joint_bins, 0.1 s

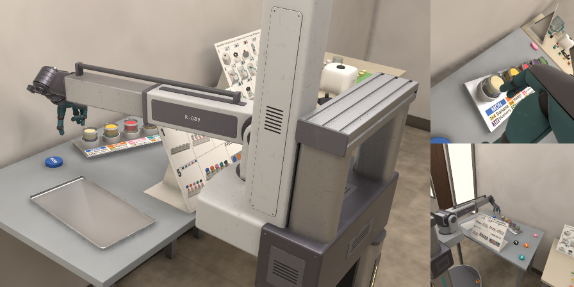R joints -9 87 261 -37 -88 92, 812 9 126, 0 -1 -100, 15 -99 1, 79, tips 15 0 122, 24 94 122, 6 95 123, -9 32 78, -18 32 70. Torso joints 711. Base. Camera -549 1120 914, 51 -74 -44, -80 -59 6

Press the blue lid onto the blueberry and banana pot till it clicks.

123 126 133 127 129 129 216 128 128 128 128 128 128 128 128 128 128 128 128 128 128 128 128 128 128 128
